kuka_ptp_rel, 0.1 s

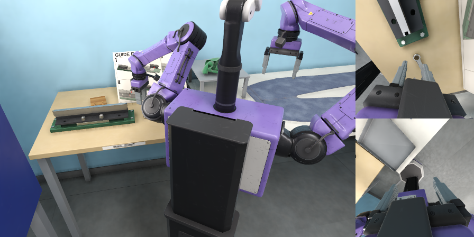R joints 158 38 69 106 101 126 -162, 336 -125 1169, 0 0 -100, 0 -100 0, 94. L joints 140 -14 -61 121 68 -69 31, 328 492 914, -1 1 -100, 100 6 -1, 40. Torso joints 652. Base. Camera -576 -134 1527, 75 35 -56, 42 -91 -1

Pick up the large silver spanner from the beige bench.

R: PTP_REL {A1 0.01, A2 -0.06, A3 -0.04, A4 -0.14, A5 -0.04, A6 0.09, A7 -0.14}
L: PTP_REL {A1 1.26, A2 -0.68, A3 3.95, A4 -0.24, A5 -1.36, A6 1.92, A7 9.74}
